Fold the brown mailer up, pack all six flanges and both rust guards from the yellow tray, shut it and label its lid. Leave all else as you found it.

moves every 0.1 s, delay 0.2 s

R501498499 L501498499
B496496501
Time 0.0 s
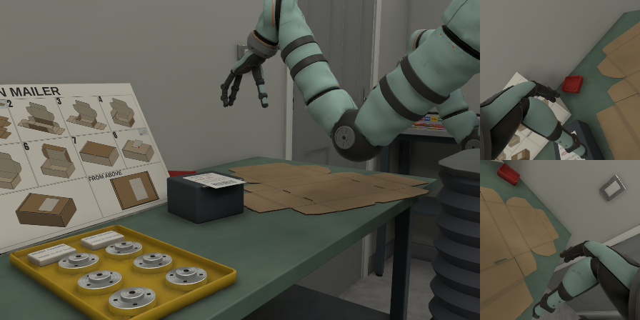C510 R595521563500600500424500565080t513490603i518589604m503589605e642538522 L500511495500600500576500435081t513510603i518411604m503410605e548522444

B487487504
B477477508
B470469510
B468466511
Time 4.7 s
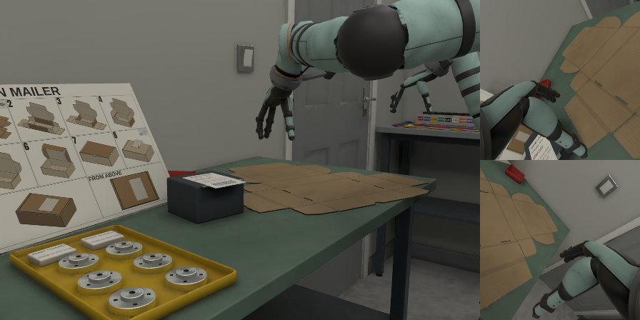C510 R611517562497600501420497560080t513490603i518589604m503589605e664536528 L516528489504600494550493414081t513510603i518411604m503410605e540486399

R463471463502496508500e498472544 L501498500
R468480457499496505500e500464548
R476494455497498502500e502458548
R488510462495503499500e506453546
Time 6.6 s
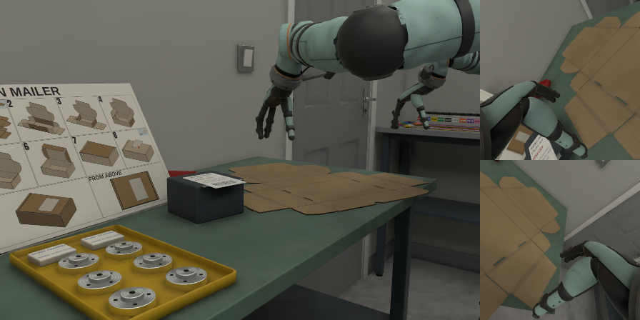C510 R605528542503600494449507586080t513490603i518589604m503590605e673486573 L516528489504600494550493414081t513510603i518411604m503410605e540487399

hold
hold
R499507505 L497507505
R496517512 L492517511
R493528520 L488528518
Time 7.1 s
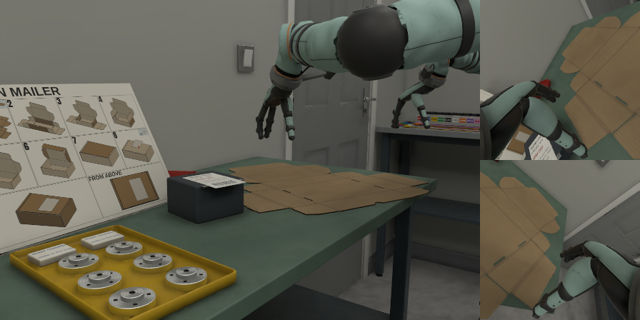C510 R606528542503600494449507586080t513490603i518589604m503590605e673486573 L516528489504600494550493414081t513510603i518411604m503410605e540487399

R491535527 L485536524
R489539529 L483540526
R488540528 L484540524
R488539522 L487538519
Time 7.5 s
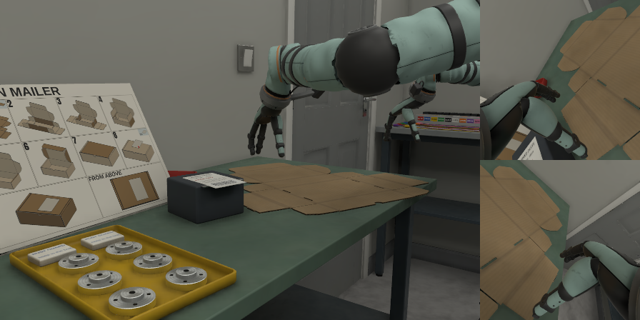C510 R602539550504600493449508586080t513490603i518589604m503590605e678494571 L511540497504600494550492414081t513510603i518411604m503410605e542493409

R490536515 L490534514
R495528508 L495527507
R500520502 L499519502
R502512499 L501511500
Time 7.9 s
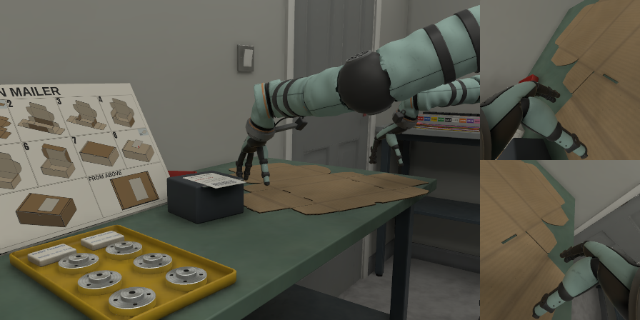C510 R597557560504600493449508586080t513490603i518589604m503590605e678503568 L504557506505600493550492414081t513510603i518411604m503410605e546500423

R501505499 L501505499
R500501500 L501501499
hold
hold
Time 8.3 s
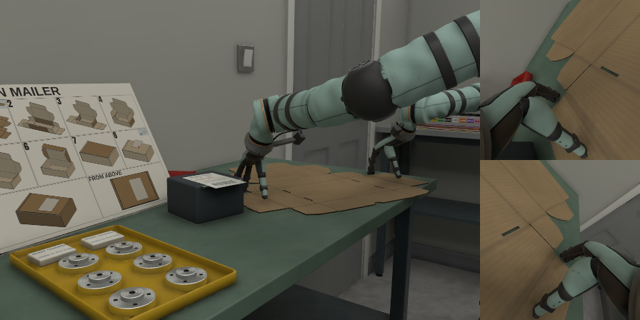C510 R597563561503600494449507586080t513490603i518589604m503589605e678506566 L504563506504600494550493414081t513510603i518411604m503410605e548503426

R501500499 L501499498
R502500498 L503499496500499500500
R504500496 L507499492
R506499495500499499500 L511499488500498500500
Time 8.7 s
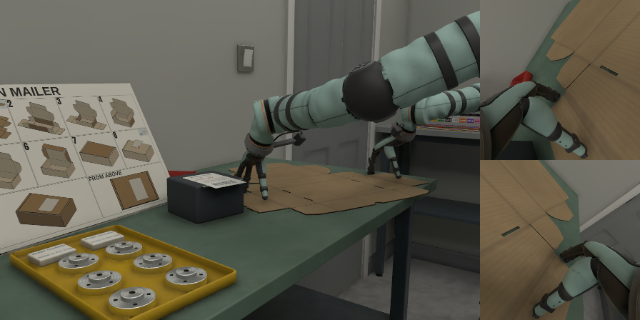C510 R597563561503600494449506586080t513490603i518589604m503590605e679506566 L504563506504600494551493414081t513510603i518411604m503410605e548503425

R510499495500496499500 L516499485500496500500
R513499495499494500500 L519500482500495500500
R513499493499493500500m500498501 L522499478500495499500
R513499492499492500500 L524498475499494499500m500502500
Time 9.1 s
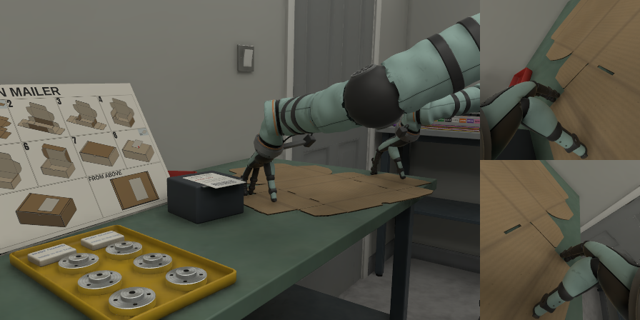C510 R600564560504600495446506584080t513490603i518590604m504591605e681506566 L509563501503600495554494416081t513510603i518410604m503409605e547504418

R512499492500492500500m500498501e511492504 L526499473499493499500
R511499492500492499500e509492504 L527500472500493499500
R511499492499492499500m500497500 L528499472500493499500
R511500491499492500500 L528499471499493499500m500502501
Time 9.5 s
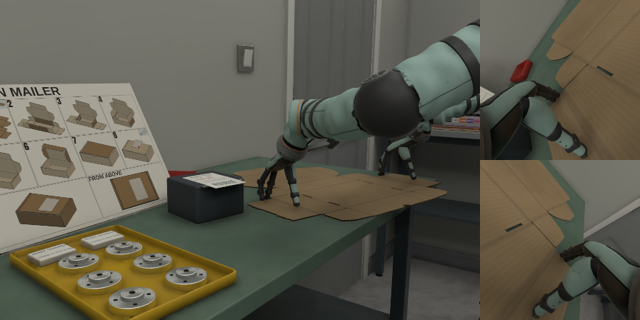C510 R605563557504600495436506577080t513490603i518590604m504590606e686503568 L520563490504600495562494422081t513510603i518410604m503410605e548507404

R510500491500492500500 L528499471499493499500
R509499491500493500500 L527499472499493499500e506500475
R508499492499495499500 L523499476499494499500e505499480
R506500493499497499500 L518500480499495499500
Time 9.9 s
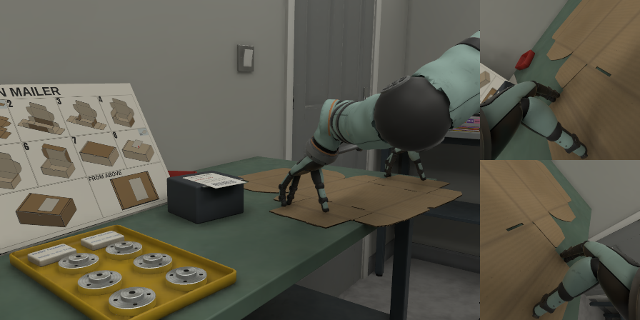C510 R610563553504600496427506568080t513490603i518590604m504589605e692501569 L534563477504600496571494430081t513510603i518411604m503410605e551509388

R504499496500498500500 L514501485
R502498498m500498501 L511501489500498499500
R500494500 L508500492
R499488501 L505497494499499500500
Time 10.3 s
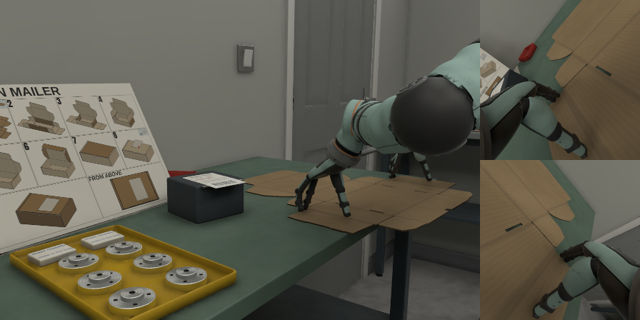C510 R611563551505600496424506565080t513490603i518589604m503589605e693501569 L540563471505600496575494434081t513510603i518411604m503410605e553509383

R499483501m500501500 L502488498m500503501
R499481500 L499480501
R500484500 L498478501m500499500
R501488500 L499481500
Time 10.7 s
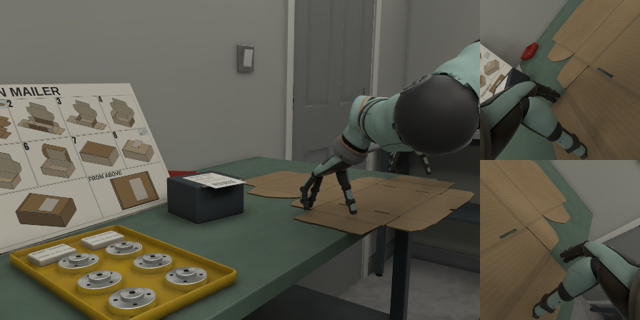C510 R611558551505600496424507565080t513490603i518589604m503588606e693498570 L541560469505600496576494435081t513510603i518411604m503412606e554508381

R501493500 L500488500
hold
hold
hold
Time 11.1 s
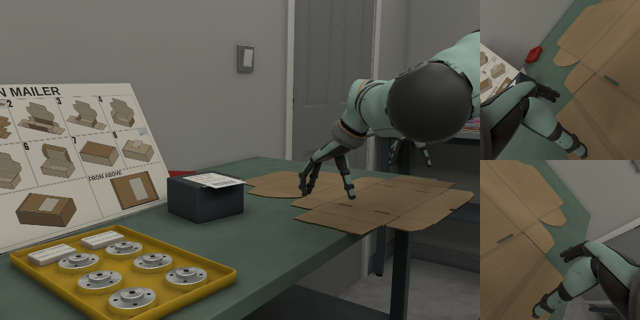C510 R611555552505600496424507565080t513490603i518589604m503589606e693496571 L540554469505600496576493435081t513510603i518411604m503411606e551505381

R501498499
B499500500
B491503497
B477508492
B464512488
B456515485
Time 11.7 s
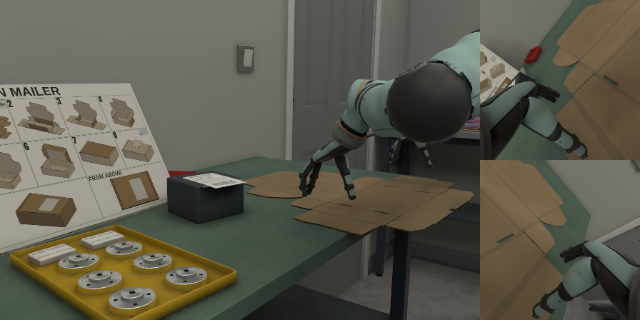C510 R612555551505600495425507565080t513490603i518589604m503589606e694496569 L541554469505600495575493435081t513510603i518411604m503411606e552505380

B455516485
B461513487
B474509491
hold
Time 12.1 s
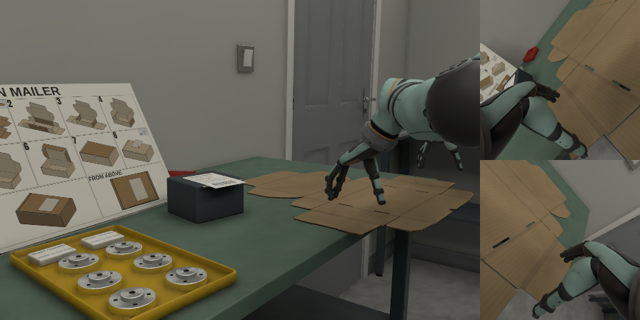C510 R629553533504600496428506569080t513490603i518589604m503589606e713496548 L555553455504600496572494431081t513510603i518411604m503411606e561505366

hold
hold
hold
hold
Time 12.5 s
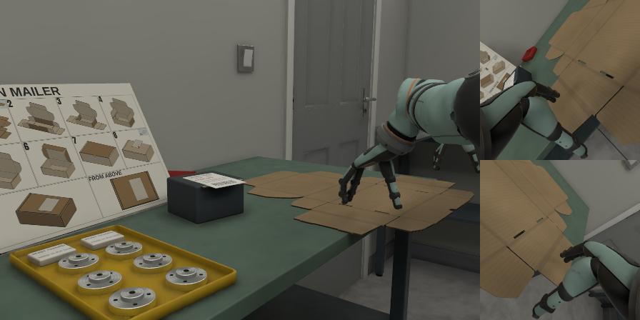C510 R632554531505600495429507570080t513490603i518589604m503589606e715496545 L556554453505600495571493430081t513510603i518411604m503411606e562505365

hold
hold
hold
hold
